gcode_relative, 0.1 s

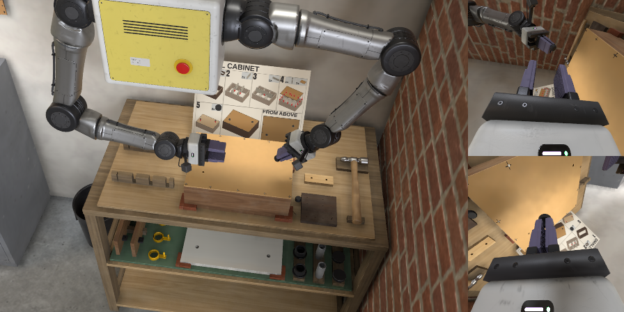R 29 -356 251, 12 67 -73, 0 73 68, 4. L -12 -164 270, 0 -100 0, 0 0 -100, 34. Base. Camera -1106 -268 1416, 69 4 -73, 11 -99 5

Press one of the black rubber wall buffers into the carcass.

T1 G91 G1 X-2.3 Y9.2 Z1.7 A3.3 B-0.3 C-0.5 S0.0
